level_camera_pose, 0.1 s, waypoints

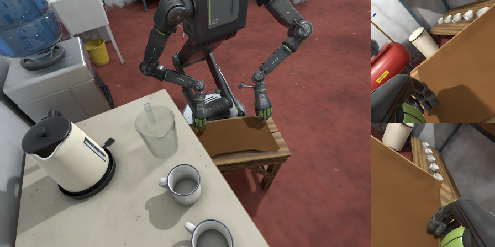R 1 865 716, 0 99 -14, -8 -14 -99, 30, tips 15 25 124, 21 69 125, 4 70 126, -12 70 121, -27 72 109. L 320 862 743, 2 99 -14, -10 14 98, 30, tips 15 -24 124, 21 -69 125, 4 -70 125, -12 -70 121, -28 -72 109. Camera 1375, -9 76 65, 99 12 0
R500716429500599486492486401030t500500500i500500500m500500500r500500500l500500500 L580716436502599486490514598030t500500500i500500500m500500500r500500500l500500500

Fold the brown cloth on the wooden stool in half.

R500720429500599486492486401031t500499500i500501500r500500501l499500500 L580719436502599486490514598031i500499500
